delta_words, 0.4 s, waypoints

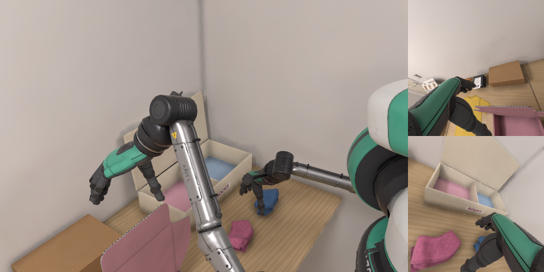R 129 805 971, -5 100 0, -45 -2 89, 95, tips 15 -9 124, 21 100 126, 4 102 125, -13 103 122, -28 102 104. L -159 483 612, 0 100 0, 99 0 -15, 96, tips 15 12 123, 21 -106 124, 4 -106 125, -13 -107 122, -28 -104 102. Base. Camera 913, -1 50 86, 100 3 0

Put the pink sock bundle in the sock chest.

R left 24 down 3 near 32 tipaway 1 ccw 25 tipright 1 close 1t500500500i500502499l500500500 L right 0 B500500500
